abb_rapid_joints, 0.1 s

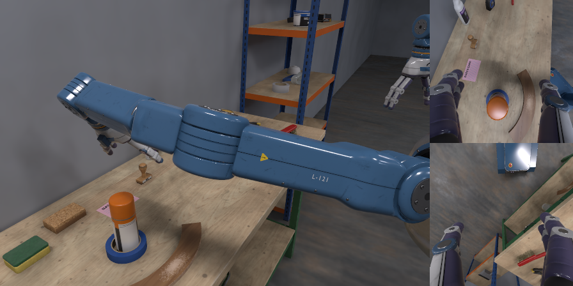R joints 160 0 91 0 -68 -90, 545 -225 1239, 0 0 -100, 0 100 0, 126, tips 0 -75 146, 12 74 147, -12 74 147. L joints 167 72 52 -35 -79 15, 497 661 1180, 46 -33 -82, -59 -80 -1, 126, tips 0 76 146, 12 -74 147, -12 -74 147. Torso joints 816. Camera -250 622 1558, 87 -21 -44, -23 -97 1
T_ROB_R: MoveAbsJ [159.6,0.0,90.6,0.0,-68.1,-90.0], vmax, fine, tool0;
T_ROB_R: g_MoveTo 126.1;
T_ROB_R: Set_thumb [0.0,-74.9,145.6];
T_ROB_R: Set_index [11.5,73.6,146.7];
T_ROB_R: Set_middle [-11.5,73.6,146.7];
T_ROB_L: MoveAbsJ [167.4,72.2,52.5,-34.6,-79.1,14.5], vmax, fine, tool0;
T_ROB_L: g_MoveTo 126.1;
T_ROB_L: Set_thumb [0.0,75.6,145.7];
T_ROB_L: Set_index [11.5,-73.5,146.6];
T_ROB_L: Set_middle [-11.5,-74.0,146.7];
Set_torso [815.5];

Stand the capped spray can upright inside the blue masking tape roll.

Stop;
